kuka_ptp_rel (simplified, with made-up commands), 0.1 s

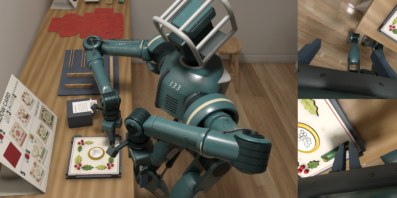R joints 86 33 -106 124 -103 76 -51, 323 -89 43, 0 0 -100, -59 -81 0, 8. L joints -18 124 33 129 -58 79 -129, 323 263 259, 0 0 -100, 0 -100 0, 110. Torso joints 373. Base. Camera 527 853 1084, -28 -71 -65, -94 33 4

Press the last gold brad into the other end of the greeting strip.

R: PTP_REL {A1 -0.51, A2 -0.11, A3 -0.36, A4 -0.32, A5 -0.64, A6 -0.33, A7 -0.02}
R: GRIP(0.0)
L: PTP_REL {A1 -0.06, A2 0.04, A3 0.01, A4 -0.05, A5 0.00, A6 -0.02, A7 -0.03}
